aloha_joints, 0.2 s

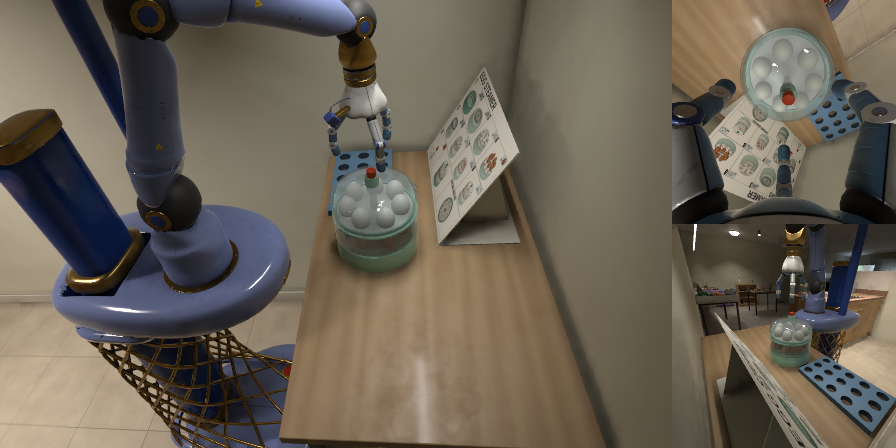R joints -1 11 32 106 -6 65 -82, 408 200 298, 1 0 -100, -47 88 0, 116, tips 0 -66 147, 57 33 147, -57 33 147. Torso joints 565. Base. Camera 518 -543 780, -20 72 -67, 98 15 -13
[-0.023, 0.188, 0.563, 1.842, -0.110, 1.135, -1.434, 0.81, 0.000, -0.066, 0.147, 0.057, 0.033, 0.147, -0.057, 0.033, 0.147, 0.565, 0.000, 0.000, 0.000]

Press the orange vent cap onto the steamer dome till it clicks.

[0.049, 0.139, 0.534, 1.880, -0.077, 1.140, -1.544, 0.83, 0.000, -0.067, 0.147, 0.058, 0.034, 0.147, -0.058, 0.033, 0.147, 0.565, 0.000, 0.000, 0.000]
